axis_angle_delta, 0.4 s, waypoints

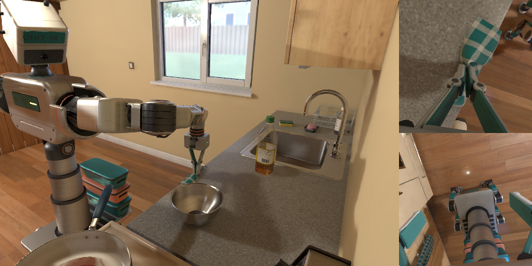R 418 18 1143, 0 0 -100, 0 -100 0, 144. L -265 576 943, 0 0 -100, 16 -99 0, 2. Camera 565 1110 1499, -79 -50 -35, -54 84 1

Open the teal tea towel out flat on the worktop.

right position: 0.0 0.0 0.0; gripper: 14.4
left position: 0.0 12.1 -0.2; rotation: 0.49 0.05 -0.87 9.2; gripper: 0.1
